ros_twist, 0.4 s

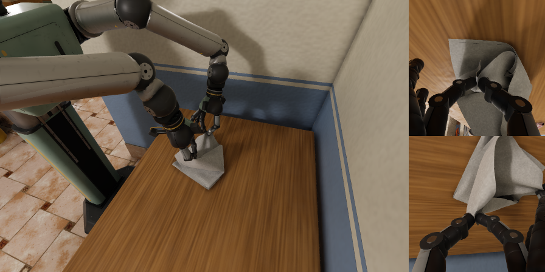R 619 -32 156, 19 19 -96, -25 96 14, 0, tips 0 -11 146, 23 88 141, 0 5 148, -23 84 143. L 601 146 78, -10 -37 -92, 94 -34 4, 0, tips 0 10 146, 23 -78 145, 0 -7 148, -23 -78 145. Camera 809 -389 641, -27 64 -72, 94 33 -6

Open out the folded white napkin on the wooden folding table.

right_twist: {linear: {x: 0.086, y: -0.059, z: 0.082}, angular: {x: 0.17, y: -0.06, z: -0.85}}
right_gripper: {position: 0.000}
right_thumb: {thumb_x: 0.000, thumb_y: 0.000, thumb_z: 0.000}
right_index: {index_x: 0.000, index_y: 0.000, index_z: 0.000}
right_middle: {middle_x: 0.000, middle_y: 0.000, middle_z: 0.000}
right_ring: {ring_x: 0.000, ring_y: 0.000, ring_z: 0.000}
left_twist: {linear: {x: 0.093, y: 0.072, z: 0.150}, angular: {x: 0.18, y: -0.28, z: 0.21}}
left_gripper: {position: 0.000}
left_thumb: {thumb_x: 0.000, thumb_y: 0.000, thumb_z: 0.000}
left_index: {index_x: 0.000, index_y: -0.003, index_z: 0.000}
left_middle: {middle_x: 0.000, middle_y: 0.000, middle_z: 0.000}
left_ring: {ring_x: 0.000, ring_y: -0.001, ring_z: -0.002}
